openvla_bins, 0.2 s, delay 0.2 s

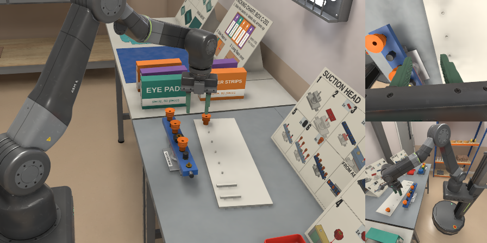R 48 -39 1365, -4 86 51, 100 6 -2, 48. Base. Camera 809, 4 -85 -52

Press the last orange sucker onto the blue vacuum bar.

139 113 159 128 128 128 111 128 128 128
